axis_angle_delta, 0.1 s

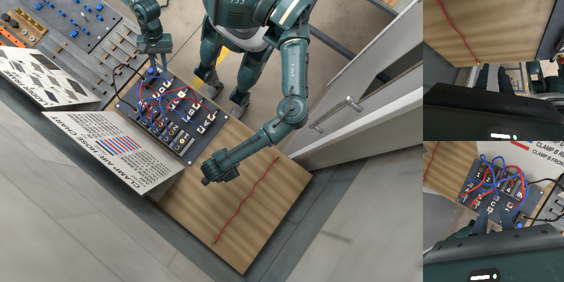R 404 -59 295, 35 31 -89, 64 -77 -2, 26. L 487 355 160, -44 18 -88, -43 -90 3, 21. Base. Camera 640 366 1208, -15 -12 -98, -62 79 0

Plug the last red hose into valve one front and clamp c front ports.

right position: 1.1 -0.1 0.7; rotation: 0.30 -0.40 0.86 4.0; gripper: 3.0
left position: -2.0 2.5 -1.2; rotation: 0.42 0.61 0.67 8.2
base: 0.0 0.0 0.0
